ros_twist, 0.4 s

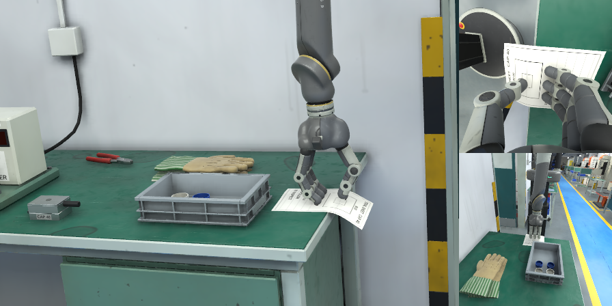R 462 31 845, -5 0 -100, 100 5 -5, 29, tips 0 -28 176, 30 26 178, 0 25 178, -30 25 178. Camera 54 1615 1418, 36 -89 -27, -93 -35 -10

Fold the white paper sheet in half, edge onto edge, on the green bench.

twist: {linear: {x: -0.001, y: 0.057, z: 0.002}, angular: {x: -0.01, y: 0.00, z: -0.11}}
gripper: {position: 0.033}
thumb: {thumb_x: 0.000, thumb_y: 0.000, thumb_z: 0.000}
index: {index_x: 0.000, index_y: 0.003, index_z: 0.001}
middle: {middle_x: 0.000, middle_y: 0.002, middle_z: -0.001}
ring: {ring_x: 0.000, ring_y: 0.000, ring_z: 0.000}
